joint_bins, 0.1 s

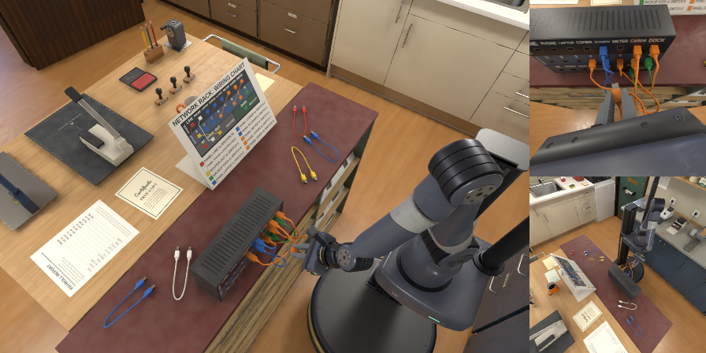R joints 42 25 125 85 -30 119, 260 -330 1009, 1 -68 -73, -96 -20 18, 15. Torso joints 583. Base. Camera 673 -162 2005, -48 -33 -82, -57 82 0

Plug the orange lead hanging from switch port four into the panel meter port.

133 128 126 125 131 139 0 128 128 128 128
